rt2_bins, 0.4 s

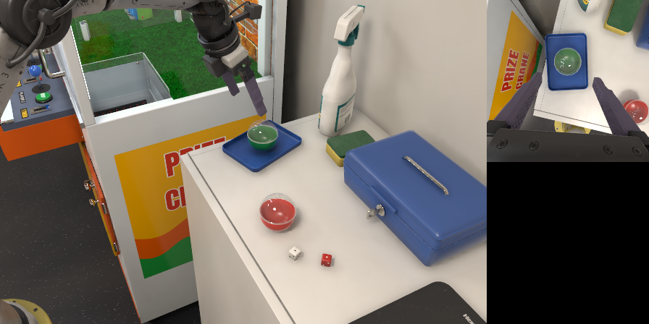R 529 232 142, 36 6 -93, 17 -99 0, 80. Camera 191 -465 631, 33 69 -64, 90 -44 -1

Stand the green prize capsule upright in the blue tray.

1 128 128 128 128 128 128 0
